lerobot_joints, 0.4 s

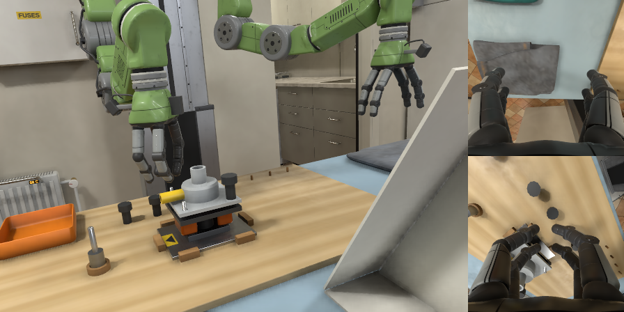R joints -4 -1 29 90 105 165 -35, 474 -173 105, 0 0 -100, -80 59 0, 18, tips 19 -17 147, 18 17 147, -18 17 147, -18 -17 147. L joints 25 -8 70 49 123 144 -172, 478 386 153, 0 0 -100, 0 -100 0, 126, tips 18 74 147, 18 -74 147, -18 -74 147, -18 74 147. Torso joints 808. Base. Camera 1091 -290 280, -89 38 -25, 41 91 -9
{"right_j1.pos": -3.5, "right_j2.pos": -1.3, "right_j3.pos": 29.4, "right_j4.pos": 90.1, "right_j5.pos": 104.9, "right_j6.pos": 164.7, "right_j7.pos": -35.0, "right_grip.pos": 15, "right_thumb_x.pos": 18.8, "right_thumb_y.pos": -17.3, "right_thumb_z.pos": 147.0, "right_index_x.pos": 18.4, "right_index_y.pos": 17.1, "right_index_z.pos": 146.9, "right_middle_x.pos": -18.4, "right_middle_y.pos": 17.4, "right_middle_z.pos": 146.9, "right_ring_x.pos": -18.4, "right_ring_y.pos": -16.9, "right_ring_z.pos": 146.8, "left_j1.pos": 25.4, "left_j2.pos": -8.2, "left_j3.pos": 70.0, "left_j4.pos": 49.2, "left_j5.pos": 122.9, "left_j6.pos": 144.1, "left_j7.pos": -172.5, "left_grip.pos": 100, "left_thumb_x.pos": 18.4, "left_thumb_y.pos": 74.0, "left_thumb_z.pos": 146.6, "left_index_x.pos": 18.4, "left_index_y.pos": -74.1, "left_index_z.pos": 146.5, "left_middle_x.pos": -18.4, "left_middle_y.pos": -74.1, "left_middle_z.pos": 146.5, "left_ring_x.pos": -18.4, "left_ring_y.pos": 74.1, "left_ring_z.pos": 146.5, "t1.pos": 808.0, "forward.pos": 0.0, "left.pos": 0.0, "turn_left.pos": 0.0}

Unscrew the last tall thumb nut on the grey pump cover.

{"right_j1.pos": -6.2, "right_j2.pos": 2.8, "right_j3.pos": 41.7, "right_j4.pos": 73.9, "right_j5.pos": 104.3, "right_j6.pos": 165.4, "right_j7.pos": 18.9, "right_grip.pos": 15, "right_thumb_x.pos": 18.8, "right_thumb_y.pos": -16.8, "right_thumb_z.pos": 146.8, "right_index_x.pos": 18.4, "right_index_y.pos": 16.6, "right_index_z.pos": 146.8, "right_middle_x.pos": -18.4, "right_middle_y.pos": 16.9, "right_middle_z.pos": 146.7, "right_ring_x.pos": -18.4, "right_ring_y.pos": -16.5, "right_ring_z.pos": 146.7, "left_j1.pos": 25.4, "left_j2.pos": -8.3, "left_j3.pos": 70.1, "left_j4.pos": 49.2, "left_j5.pos": 122.9, "left_j6.pos": 144.2, "left_j7.pos": -172.5, "left_grip.pos": 100, "left_thumb_x.pos": 18.4, "left_thumb_y.pos": 74.0, "left_thumb_z.pos": 146.6, "left_index_x.pos": 18.4, "left_index_y.pos": -74.1, "left_index_z.pos": 146.5, "left_middle_x.pos": -18.4, "left_middle_y.pos": -74.1, "left_middle_z.pos": 146.5, "left_ring_x.pos": -18.4, "left_ring_y.pos": 74.1, "left_ring_z.pos": 146.5, "t1.pos": 808.0, "forward.pos": 0.0, "left.pos": 0.0, "turn_left.pos": 0.0}
